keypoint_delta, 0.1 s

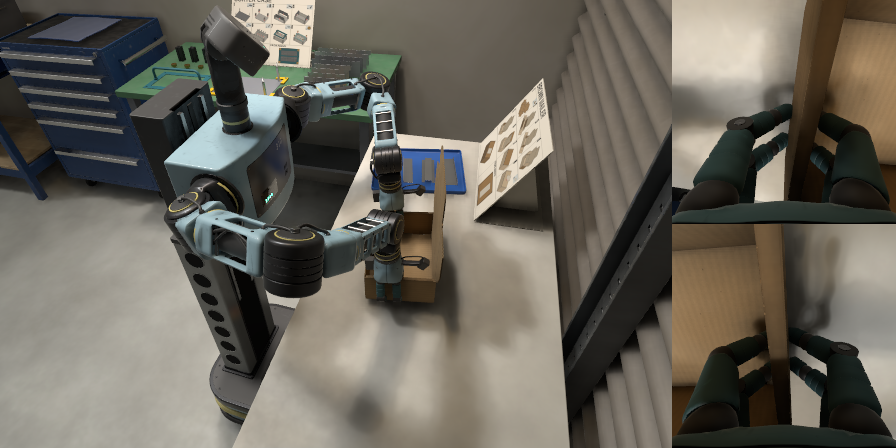R 88 850 675, 10 100 -2, -19 0 -98, 3, tips 18 -10 127, 19 10 128, -19 11 128, -19 -8 127. L 119 853 929, 11 99 -1, -6 0 -100, 3, tips 18 22 129, 19 3 128, -19 0 128, -19 19 129. Base. Camera 1687, -4 67 74, 100 6 0

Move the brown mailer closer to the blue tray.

R500516500500500497502500506t500514493i500474484m500474485r500526483 L500514501499501505498501496t501480493i500527477m500530474r500470484 B500500500
